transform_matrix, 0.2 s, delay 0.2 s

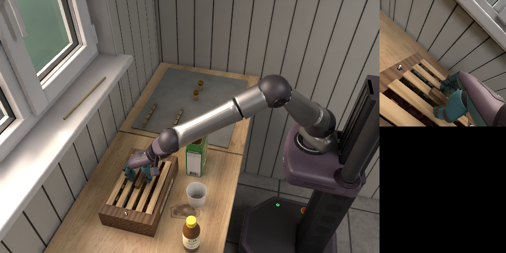R 656 342 107, 3 0 -100, 99 11 3, 47, tips 15 16 124, 21 78 126, 4 78 125, -13 78 121, -27 81 109. Base. Camera 283 984 1052, 20 -70 -69, -96 -27 -1
matrix: -0.111 0.993 0.033 0.656 0.994 0.111 0.003 0.342 -0.001 0.033 -0.999 0.107; gripper: 0.047; thumb: 0.015 0.016 0.124; index: 0.021 0.078 0.126; middle: 0.004 0.078 0.125; ring: -0.013 0.078 0.121; little: -0.027 0.081 0.109
base: 0.000 0.000 0.000

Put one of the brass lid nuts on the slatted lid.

matrix: -0.111 0.993 0.033 0.654 0.994 0.111 0.003 0.328 -0.001 0.033 -0.999 0.144; gripper: 0.048; index: 0.020 0.078 0.125; ring: -0.013 0.079 0.122
